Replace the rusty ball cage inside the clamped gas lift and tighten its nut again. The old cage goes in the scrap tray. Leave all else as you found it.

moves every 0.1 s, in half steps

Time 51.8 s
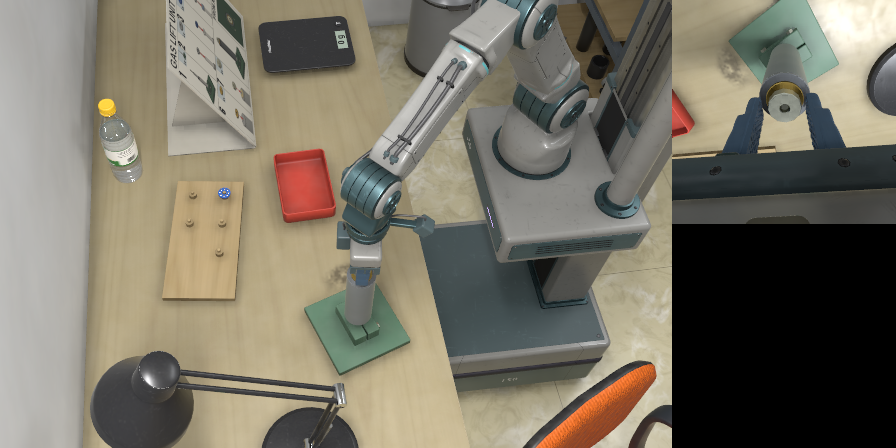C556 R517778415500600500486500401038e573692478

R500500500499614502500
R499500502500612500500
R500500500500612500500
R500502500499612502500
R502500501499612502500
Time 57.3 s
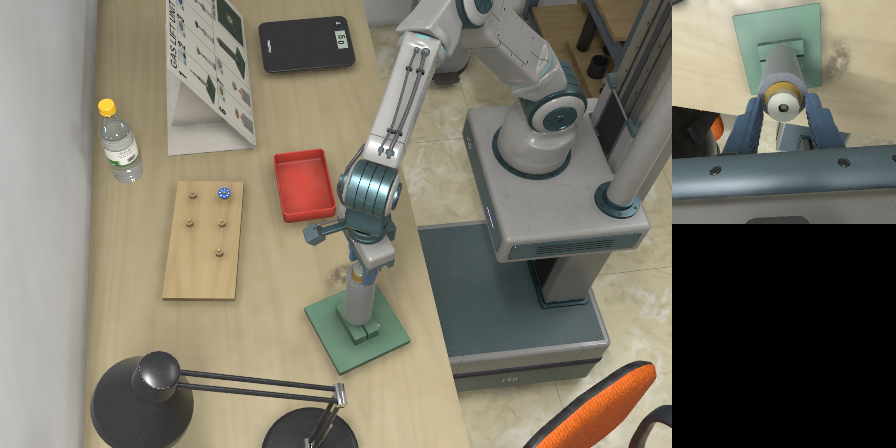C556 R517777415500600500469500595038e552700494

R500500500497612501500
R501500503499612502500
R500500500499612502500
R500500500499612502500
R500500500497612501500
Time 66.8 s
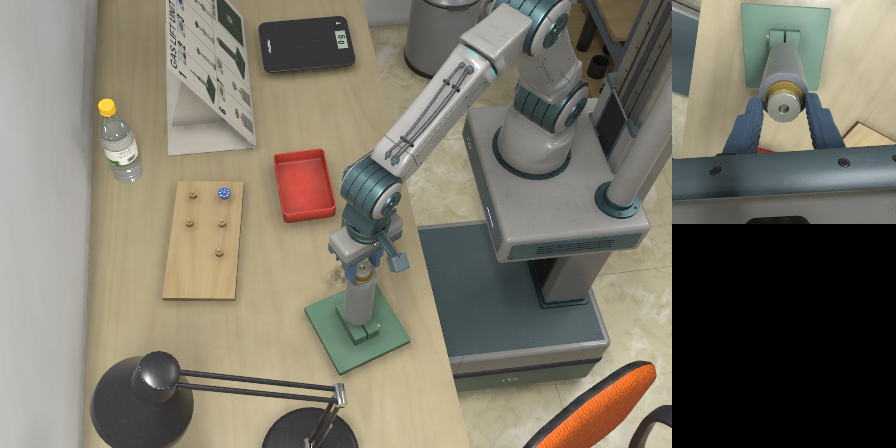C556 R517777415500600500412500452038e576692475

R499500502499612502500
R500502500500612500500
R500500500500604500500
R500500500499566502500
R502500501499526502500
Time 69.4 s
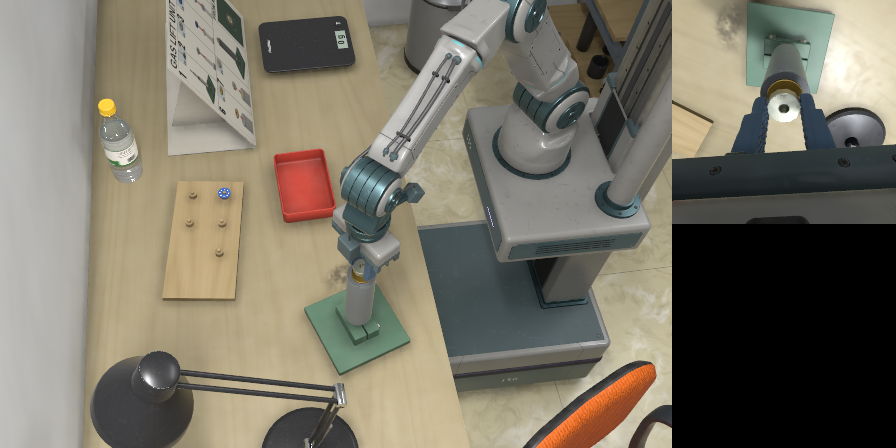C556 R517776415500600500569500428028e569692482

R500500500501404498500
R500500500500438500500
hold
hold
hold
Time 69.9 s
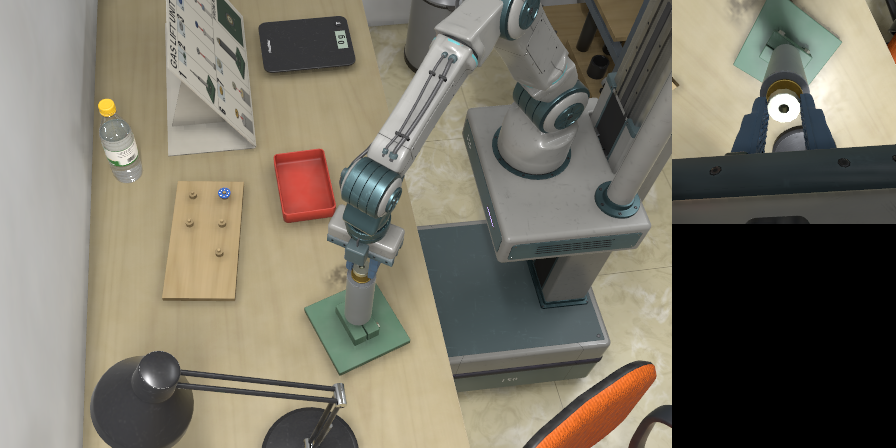C556 R517777415500600500590500457028e567693483

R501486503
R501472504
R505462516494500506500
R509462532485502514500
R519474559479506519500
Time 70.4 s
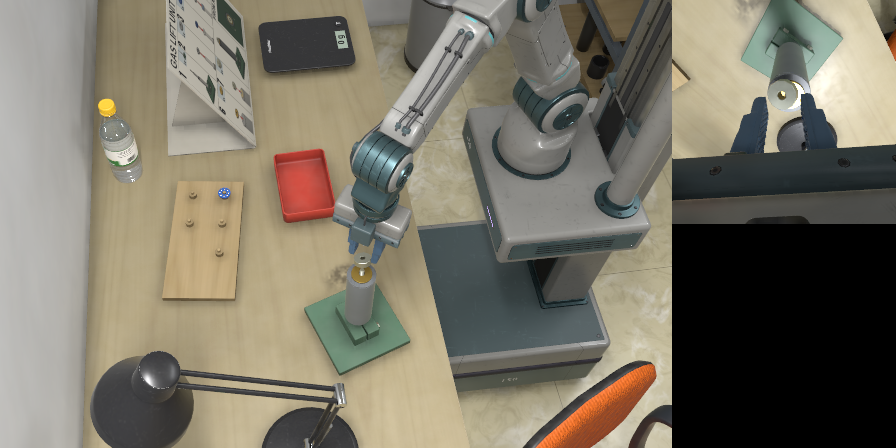C556 R518769419493599493590503456029e573688489

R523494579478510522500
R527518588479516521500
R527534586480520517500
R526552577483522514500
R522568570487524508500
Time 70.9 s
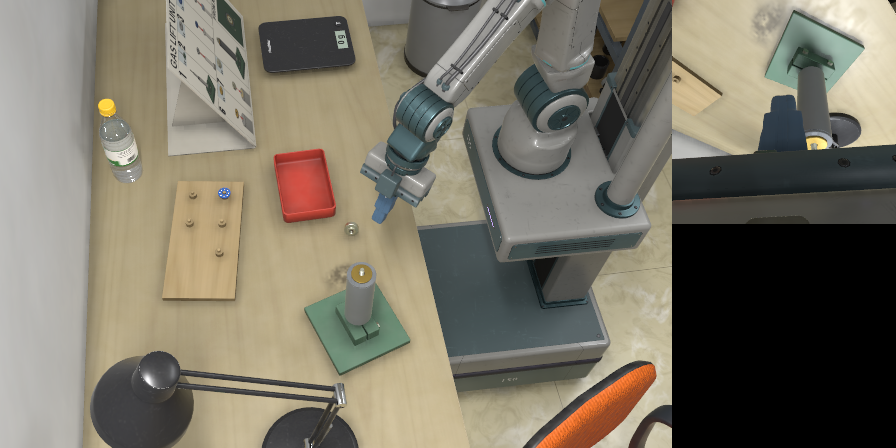C556 R525777441474594479580509441000e597679503

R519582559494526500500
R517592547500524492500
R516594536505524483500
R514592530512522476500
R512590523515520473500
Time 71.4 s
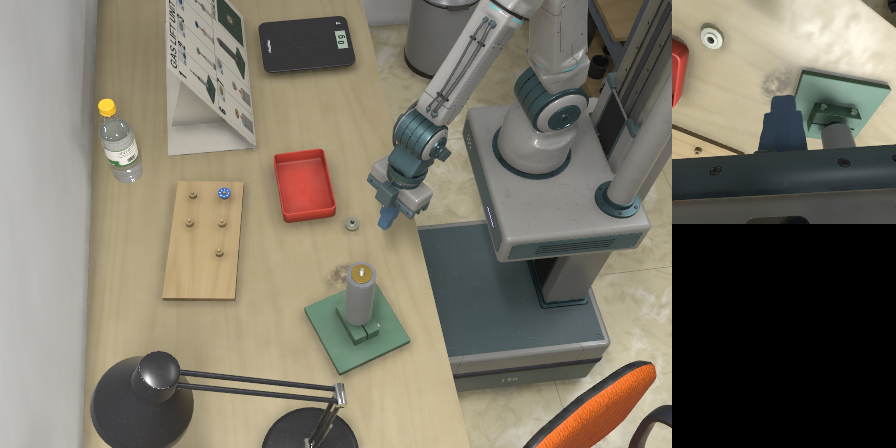C556 R529801452483598487566502425000e589681501

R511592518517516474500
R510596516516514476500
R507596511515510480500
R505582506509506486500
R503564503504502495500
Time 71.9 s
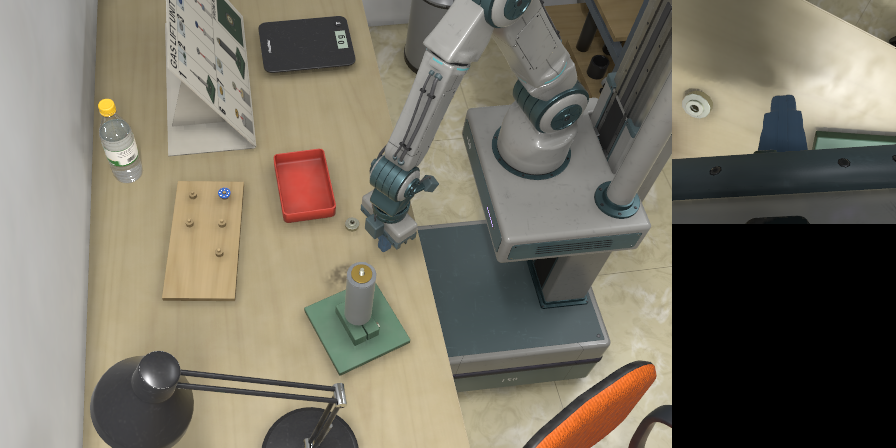C556 R531825455500600500558500419000e566691490

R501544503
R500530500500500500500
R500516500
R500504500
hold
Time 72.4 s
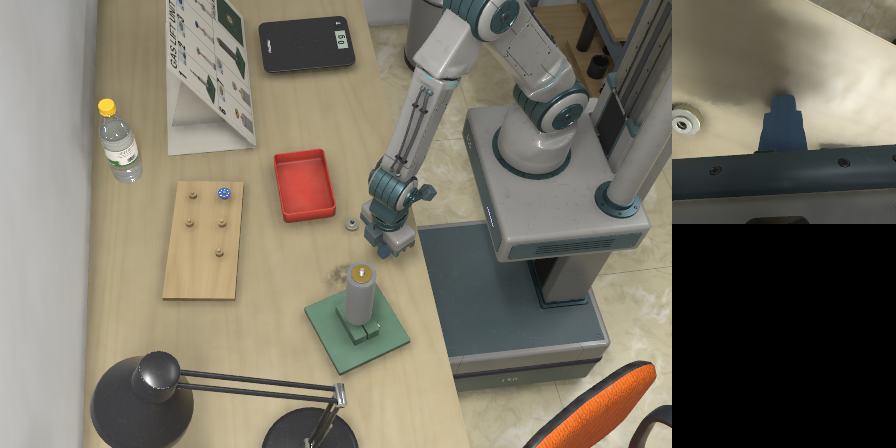C556 R531831455500600500558500419000e561695486

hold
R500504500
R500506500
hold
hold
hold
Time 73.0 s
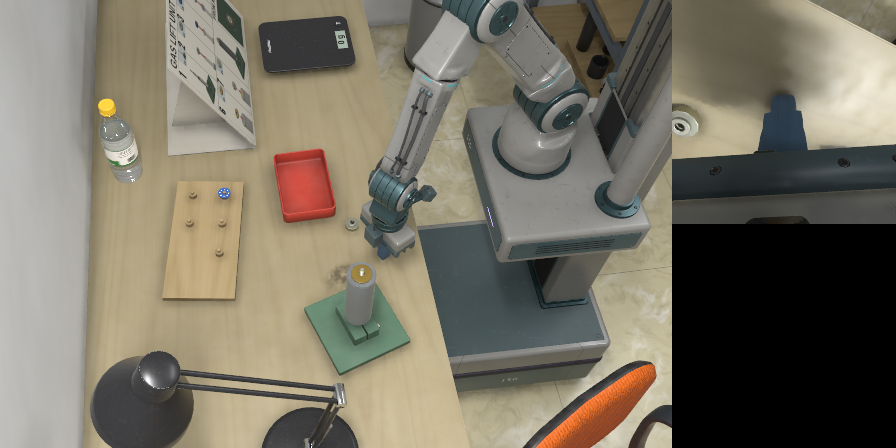C556 R531832455500600500558500419000e560696486

R498500499500500500540
R500500500500500500540
R500500500500500500540
R500500500500500500540
R500500500500500500540
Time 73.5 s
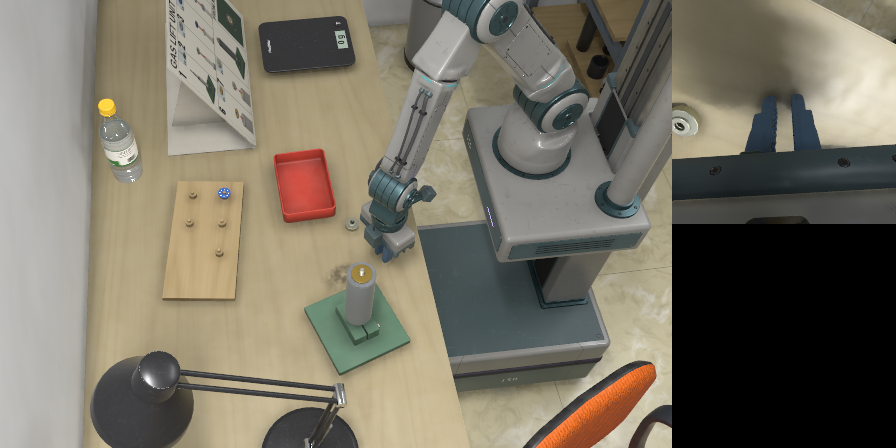C556 R531832455500600500558500419028e560696486

R500500500500500500533
hold
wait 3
R499492502499504502500
R499484504501508504500
R496480507501514509500
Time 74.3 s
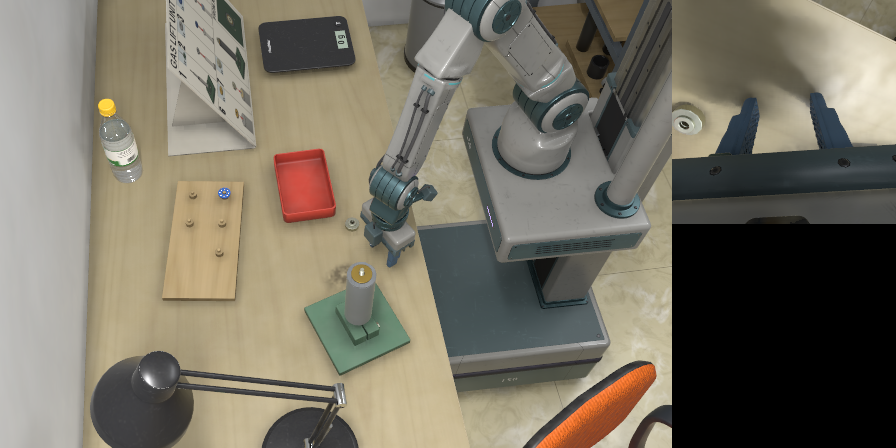C556 R531830455499600500556501417045e562694486

R491480510500522513500
R488482511502528515500
R489484513501530517500
R489486513500530519500
R489488515502532520500
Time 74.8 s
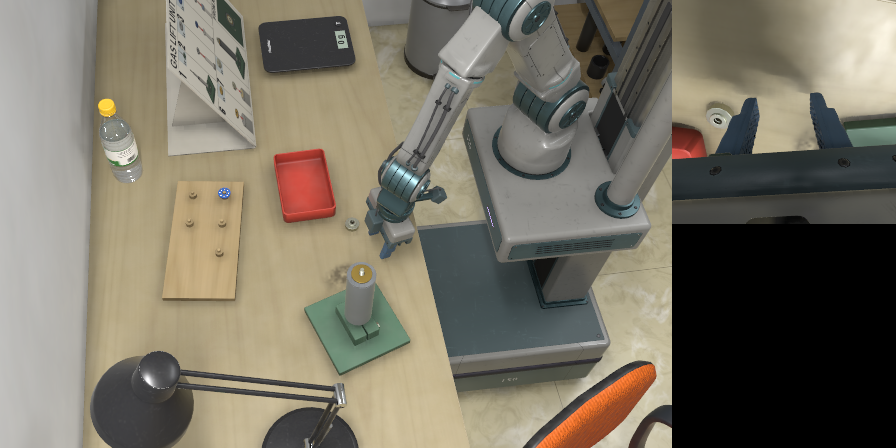C556 R528826458485599503534508406045e572691482

R487488515503532518500
R488490513503532518500
R489492515500532519500
R489492513500532519500
R487492515502532520500
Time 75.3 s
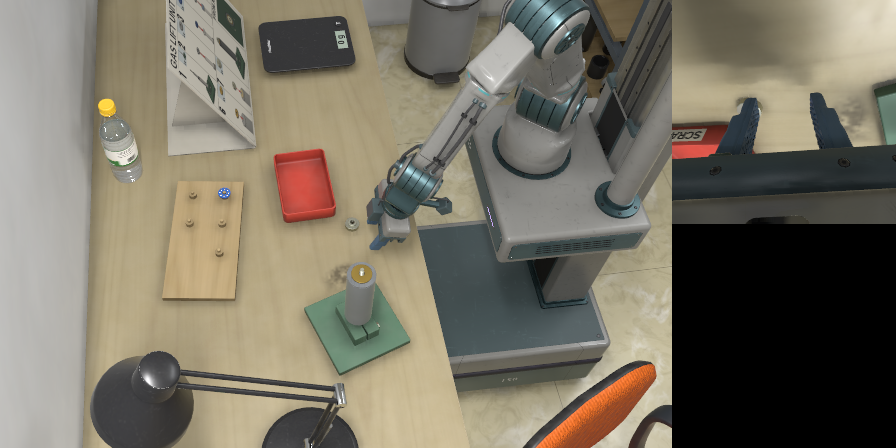C556 R525823462471595510503512401045e583691472

R487492515503532518500
R489494513503532518500
R489494515502532520500
R487496515502532520500
R488496513500532519500
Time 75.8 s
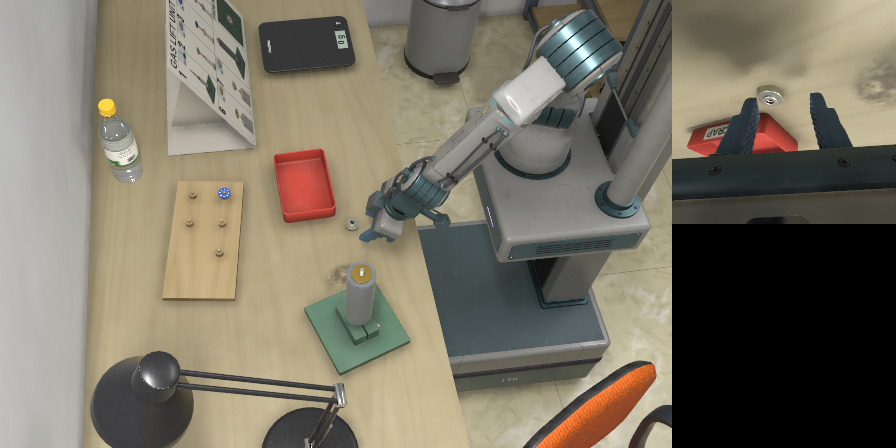C556 R522822466460589523472512405045e593695458

R487496515500532519500
R489496515502530520500
R488498513503530518500
R488502513503532518500
R487504515503530518500
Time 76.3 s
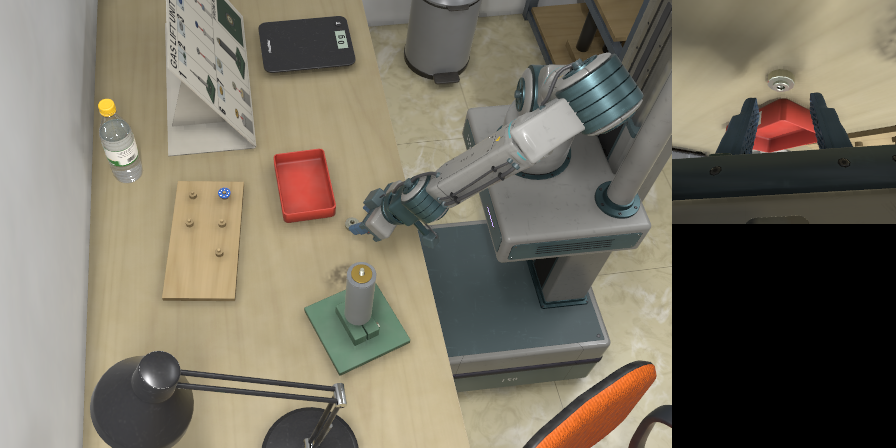C556 R519821469455582536444506417045e601704445

R489506513501528517500
R493508510500522513500
R494510506501514509500
hold
hold
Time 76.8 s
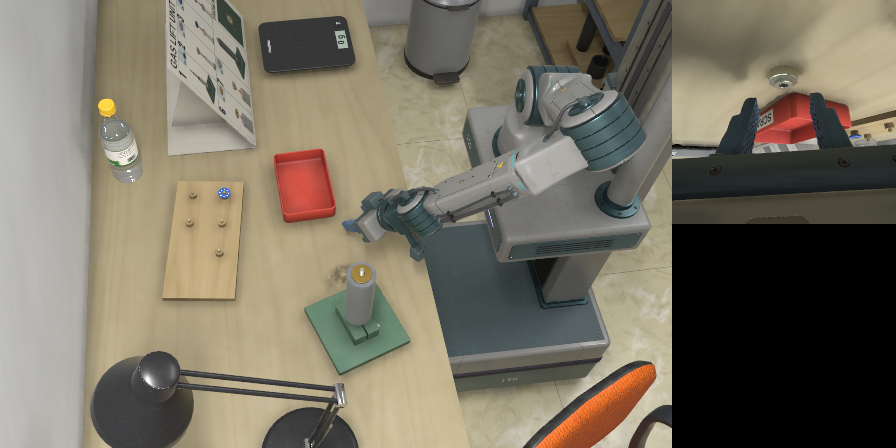C556 R517823471453576545431500428045e603713437

hold
hold
R494518506
R488532513500502500500
R489536509
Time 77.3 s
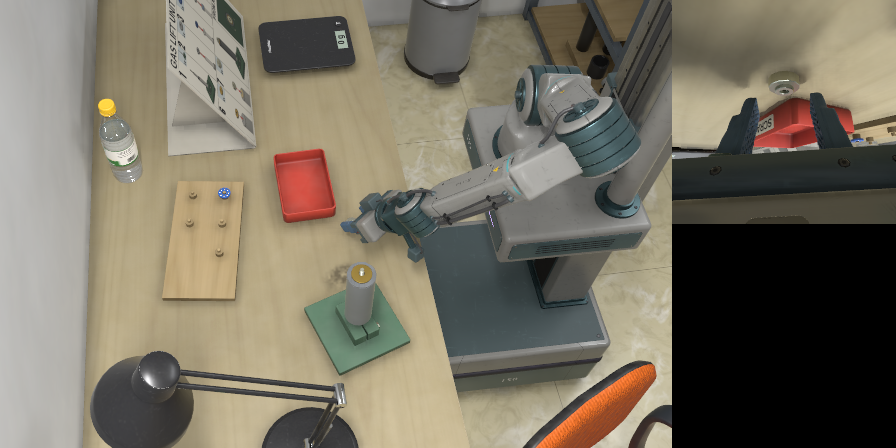C556 R515827473454576545431500428045e600715436

R497528503
R500516500
hold
R500500500
R500498500500500500460
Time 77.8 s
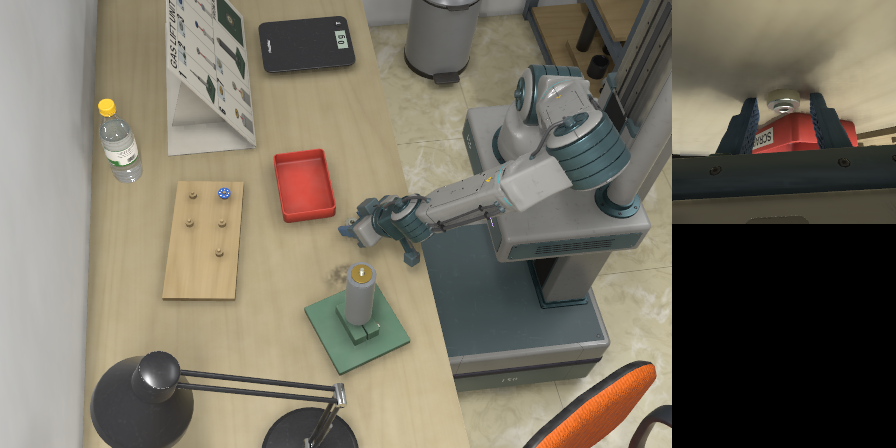C556 R515831473454576545430500428045e598719433

R500500500500500500460
R500500500500500500466
hold
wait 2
R500488500499498497500
R499478497498496493500
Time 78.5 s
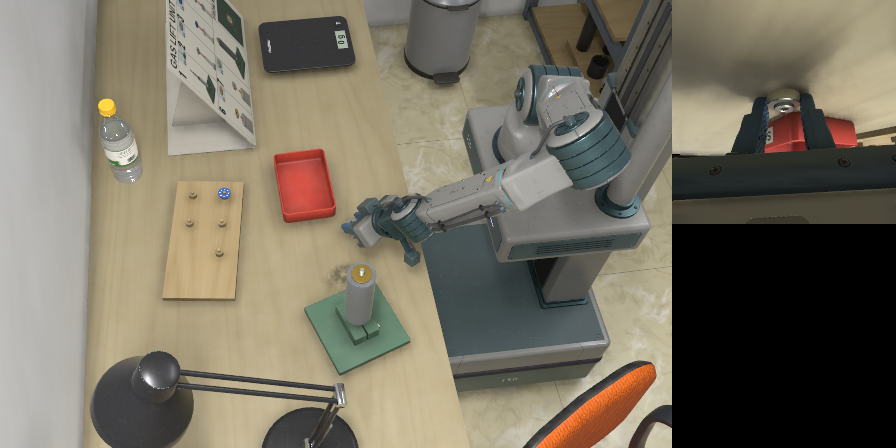C556 R515830473454577545431500428028e598718434

R496476492498492485500
R495482484497486476500
R493484481494484471500
R491486481494482467500
R492490479496480467500
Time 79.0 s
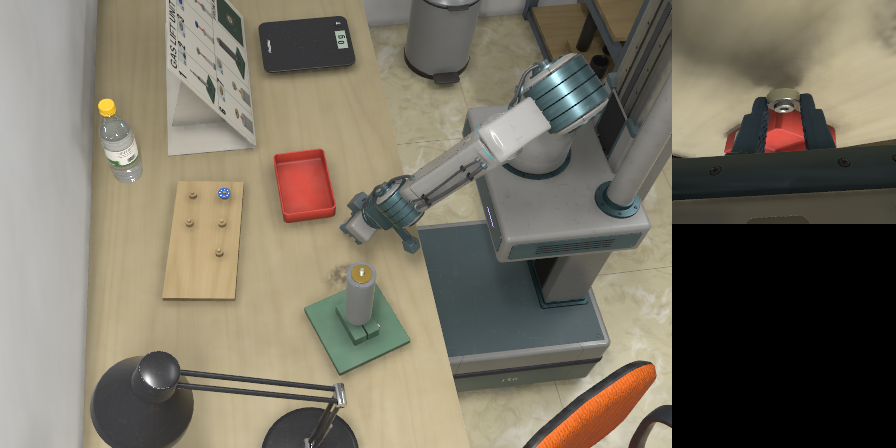C556 R514825469467587537441512420028e587703450

R490492478496480467500
R492492479494480467500
R491494481494480465500
R491496482494480465500
R489496482494480467500
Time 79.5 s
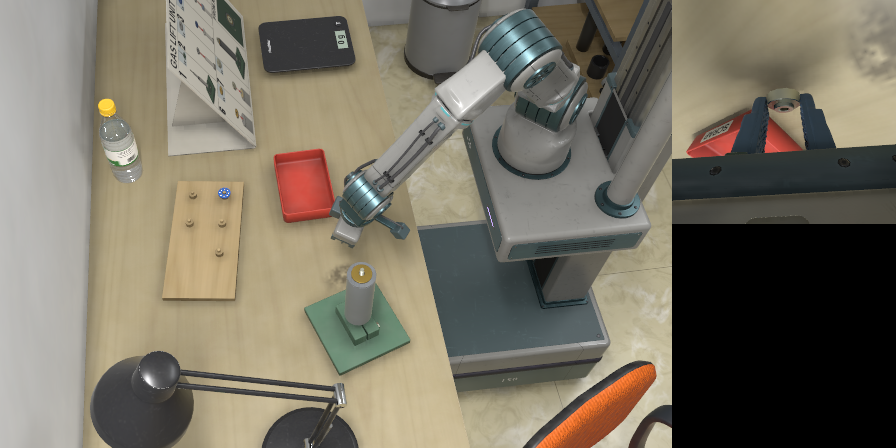C556 R511823464489595529463523410028e571699465

R488496484494482467500
R488498484496482465500
R488498484496480465500
R488500484494480467500
R487500488494482467500
